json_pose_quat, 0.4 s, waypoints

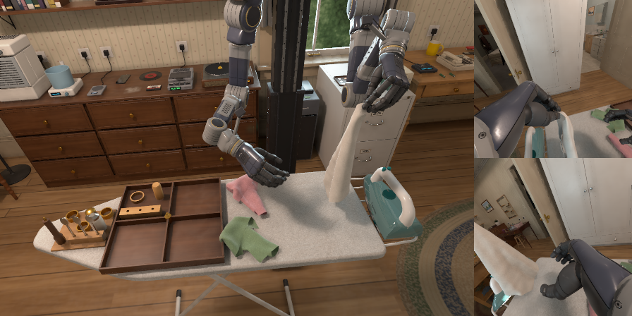R 490 -145 1072, 0 88 -48, 100 4 7, 60, tips 15 9 124, 21 84 125, 4 84 125, -12 85 122, -28 87 109. L 499 69 1271, 17 -50 -85, -98 -9 -15, 0, tips 15 -40 126, 23 -50 126, 4 -49 127, -13 -47 122, -28 -49 109. Base. Camera 1123 -302 1649, -77 3 -64, 8 100 -5
{"right": {"position": [0.490, -0.145, 1.072], "rotation": [0.346, -0.582, -0.632, -0.377], "gripper": 0.060, "thumb": [0.015, 0.009, 0.124], "index": [0.021, 0.084, 0.125], "middle": [0.004, 0.084, 0.125], "ring": [-0.012, 0.085, 0.122], "little": [-0.028, 0.087, 0.109]}, "left": {"position": [0.499, 0.069, 1.271], "rotation": [0.124, 0.695, -0.665, 0.243], "gripper": 0.000, "thumb": [0.015, -0.040, 0.126], "index": [0.023, -0.050, 0.126], "middle": [0.004, -0.049, 0.127], "ring": [-0.013, -0.047, 0.122], "little": [-0.028, -0.049, 0.109]}, "base": [0.000, 0.000, 0.000]}

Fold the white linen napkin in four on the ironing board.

{"right": {"index": [0.021, 0.085, 0.125], "middle": [0.004, 0.085, 0.125]}, "left": {"position": [0.500, 0.069, 1.272], "thumb": [0.017, -0.062, 0.118], "index": [0.020, -0.038, 0.121], "middle": [0.004, -0.043, 0.123], "ring": [-0.013, -0.048, 0.122]}}
